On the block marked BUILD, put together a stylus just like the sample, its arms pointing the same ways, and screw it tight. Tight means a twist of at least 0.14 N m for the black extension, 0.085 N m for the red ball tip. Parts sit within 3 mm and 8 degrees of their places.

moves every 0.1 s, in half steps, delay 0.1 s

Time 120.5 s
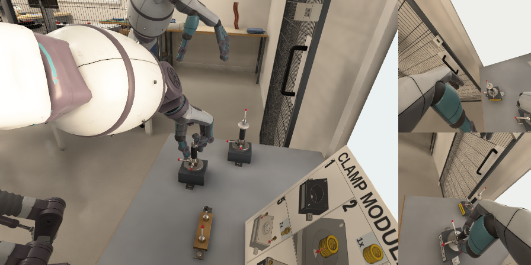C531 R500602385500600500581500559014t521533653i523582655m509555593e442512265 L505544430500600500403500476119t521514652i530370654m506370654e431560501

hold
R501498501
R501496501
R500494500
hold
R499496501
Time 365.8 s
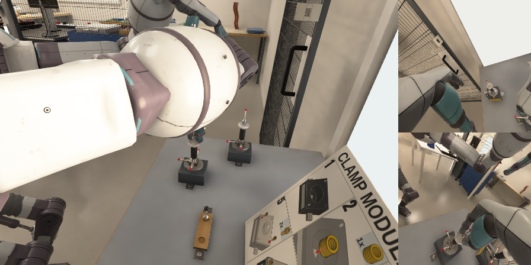C531 R501590386500600500459500591000t513547653i529569655m509555587e452526272 L505544430500600500403500476119t521514652i530370654m506370654e431560501

Rt512509497
Rt512509497
Rt508497501i499503500
Rt507494501i499506500
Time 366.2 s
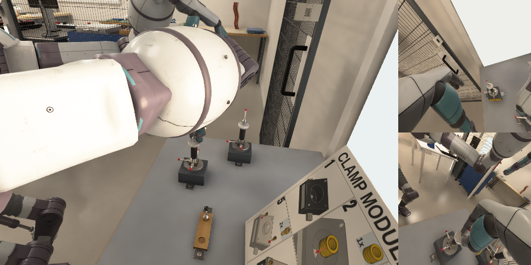C531 R501590386500600500459500591000t515546652i525570655m509555587e453526272 L505544431500600500403500476119t521514652i530370654m506370654e431560501

Rt506493501i499506500
Rt499497500i502503500
Rt491501500i508499500
Rt487506500i512495500
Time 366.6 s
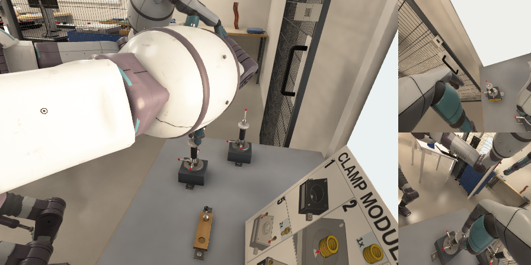C531 R501590385500600500460500591007t520539653i526576655m509555587e452526272 L505544430500600500403500476119t521514652i530370654m506370654e431560500

Rt488508500i511493500
Rt495508500i505493500
Rt503509499i498491498
Rt509511498i494489497
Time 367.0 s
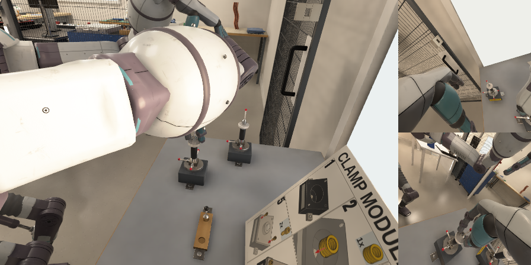C531 R501590385500600500460500591000t508547654i537569655m509555587e452526272 L505544430500600500403500476119t521514652i530370654m506370654e431560501

Rt511506499i495492498
Ri496494498
hold
Rt510506499i497494497
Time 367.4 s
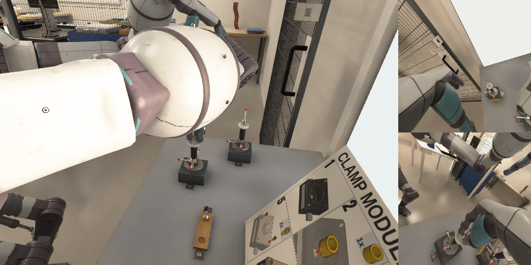C531 R501590386500600500460500591000t511549653i533567655m509555587e452526272 L505544430500600500403500476119t521514652i530370654m506370654e431560501

Rt511506498i497494497
Rt511507498i496493497
Rt512507498i496493497
Rt512507498i496492497
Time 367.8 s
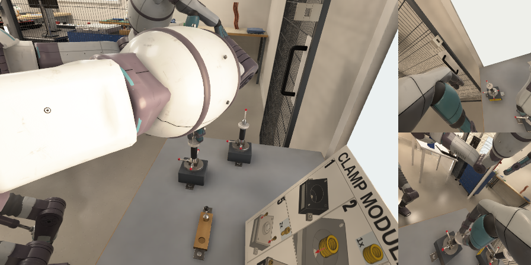C531 R501590386500600500459500591000t512548653i531569655m509555587e452526272 L505544430500600500403500476119t521514652i530370654m506370654e431560501

hold
Rt506497501i498502500
Rt505494501i500504500
Rt504493501i501506500
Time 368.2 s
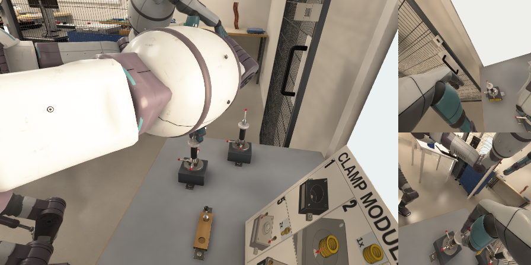C531 R501590386500600500459500591000t515545653i526572655m509555587e453526272 L505544431500600500403500476119t521514652i530370654m506370654e431560501

Rt501496500i503503500
Rt495500500i506500500
Rt491504500i508496500
Rt490507500i508494500
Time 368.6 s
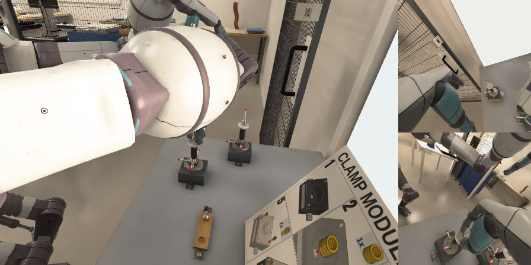C531 R501590385500600500460500591004t515540653i531575655m509555587e452526272 L505544430500600500403500476119t521514652i530370654m506370654e431560500

Rt494507500i505494500
Rt501508499i500493499
Rt508510499i496490498
Rt511510498i495489496
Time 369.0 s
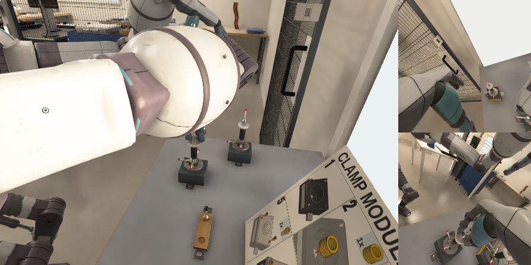C531 R501590385500600500460500591000t509549653i536567655m509555587e452526272 L505544430500600500403500476119t521514652i530370654m506370654e431560501

Rt510505500i496493498
hold
Ri497494498
Rt510506499i497494497
hold
Ri497493497
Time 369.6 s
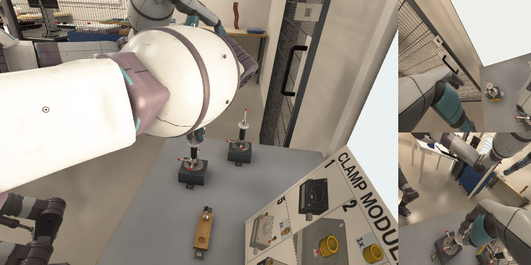C531 R501590386500600500460500591000t511549654i533567655m509555587e452526272 L505544430500600500403500476119t521514652i530370654m506370654e431560501

Rt510506498i497493497
hold
hold
Rt501497501i501501500
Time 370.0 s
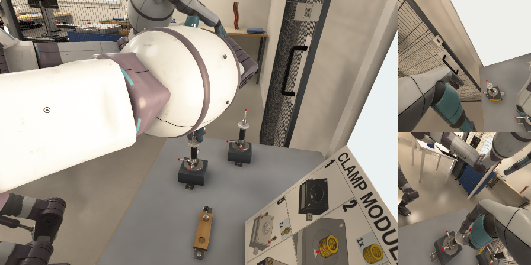C531 R501590386500600500459500591000t512548653i530569655m509555587e452526272 L505544430500600500403500476119t521514652i530370654m506370654e431560501

Rt499495501i503504500
Ri504504500
Rt498498500i504501500
Rt497501500i504499500
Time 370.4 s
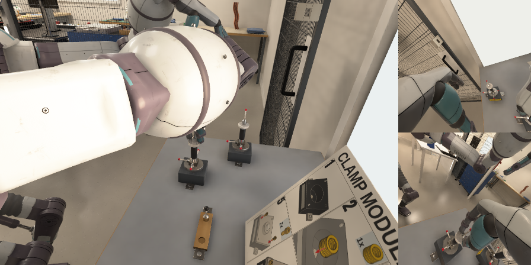C531 R501590385500600500460500591000t511544653i533572655m509555587e452526272 L505544430500600500403500476119t521514652i530370654m506370654e431560501

Rt496503500i504497500
Rt496504500i502497500
Rt501505499i499495499
Rt507508499i496492498
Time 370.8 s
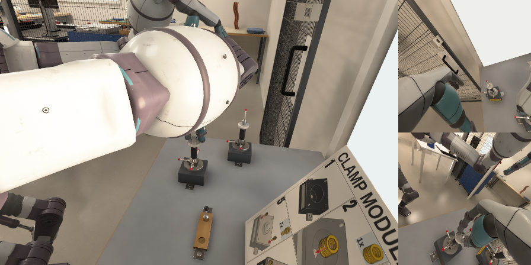C531 R501590385500600500460500591000t506547653i538570655m509555587e452526272 L505544430500600500403500476119t521514652i530370654m506370654e431560501

Rt511510499i494489497
Rt510505500i495493498
hold
Ri498494498
